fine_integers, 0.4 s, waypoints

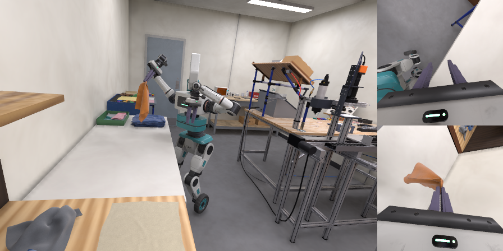R 462 -171 1326, 69 5 -72, 72 -13 68, 4. L 380 254 1084, 14 0 -99, 99 0 14, 50. Base. Camera 1425 1081 1455, -75 -60 -29, -64 76 9
46156,-17096,132568,19016,17076,8039,398,37953,25435,108379,21533,21436,1425,5036,0,0,0

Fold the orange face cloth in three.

46150,-17098,132578,19041,17045,8030,0,37949,25437,108388,21515,21422,1450,5036,3653,-309,-1931
